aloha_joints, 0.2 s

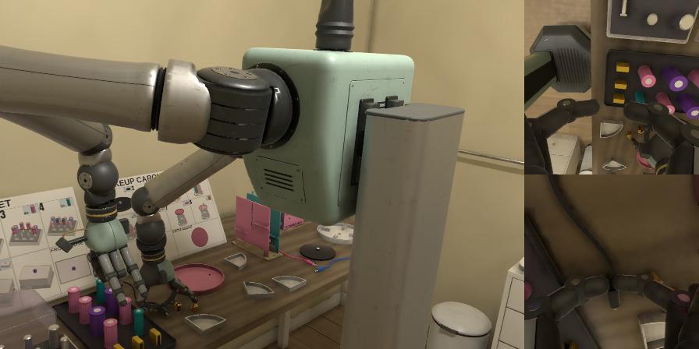R joints 69 -11 -124 45 -61 5 -102, 508 10 790, -6 -10 -99, -25 -96 11, 2, tips 0 -11 129, 23 90 139, 0 9 131, -23 90 139. L joints 101 47 -124 122 -63 -3 -24, 403 230 990, -6 -3 -100, 99 -10 -6, 22, tips 0 21 129, 23 -101 130, 0 -19 131, -23 -101 130. Torso joints 882. Base. Camera -386 724 1492, 60 -75 -27, -77 -64 6
[1.766, 0.821, -2.170, 2.133, -1.102, -0.059, -0.424, 0.17, 0.000, 0.021, 0.129, 0.023, -0.101, 0.130, 0.000, -0.019, 0.131, -0.023, -0.101, 0.130, 1.206, -0.195, -2.167, 0.787, -1.068, 0.093, -1.777, 0.02, 0.000, -0.011, 0.129, 0.023, 0.090, 0.139, 0.000, 0.009, 0.131, -0.023, 0.090, 0.139, 0.882, 0.000, 0.000, 0.000]

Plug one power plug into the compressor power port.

[1.766, 0.822, -2.170, 2.133, -1.102, -0.059, -0.424, 0.18, 0.000, 0.021, 0.129, 0.023, -0.102, 0.129, 0.000, -0.019, 0.131, -0.023, -0.102, 0.129, 1.241, -0.167, -2.143, 0.858, -1.089, 0.078, -1.753, 0.00, 0.000, -0.009, 0.128, 0.023, 0.092, 0.137, 0.000, 0.003, 0.128, -0.023, 0.092, 0.137, 0.882, 0.000, 0.000, 0.000]
